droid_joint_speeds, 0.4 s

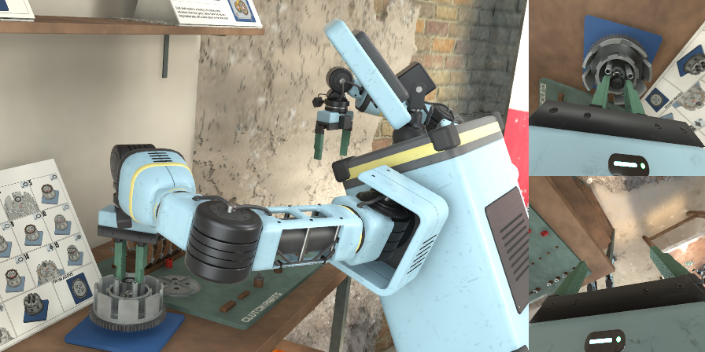R joints 142 63 -93 97 -76 108 -135, 480 -386 223, 0 0 -100, -16 -99 0, 110. L joints 135 79 -99 106 -84 97 138, 439 455 112, 0 0 -100, 94 35 0, 26. Torso joints 403. Base. Camera -372 1327 602, 51 -83 -24, -83 -54 9

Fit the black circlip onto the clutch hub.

[-0.03, 0.00, -0.01, 0.01, -0.01, -0.02, 0.00, 0.00, -0.07, 0.01, -0.05, 0.02, -0.04, -0.10, 0.00, 1.00, 0.009, 0.000, 0.000, 0.000]
